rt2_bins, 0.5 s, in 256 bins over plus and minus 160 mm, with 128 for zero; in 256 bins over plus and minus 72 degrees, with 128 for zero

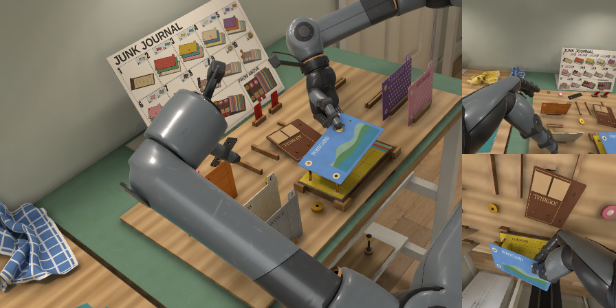R 436 1 904, -76 63 -18, 8 -18 -98, 0, tips 17 39 123, 24 50 125, 6 50 124, -13 49 121. L 503 377 1087, -2 -61 -79, -98 -12 12, 96, tips 17 13 122, 29 -106 123, 6 -107 125, -18 -107 121. Base. Camera 58 865 1581, 49 -63 -61, -84 -52 -14

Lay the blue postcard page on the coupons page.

0 128 127 124 127 131 128 254 128 128 128 128 128 128 128 128 128 128 128 128 128 128 128 128 128 128 0 128 128 128 128 128 128 128 128 128 128 128 128 128 128 128
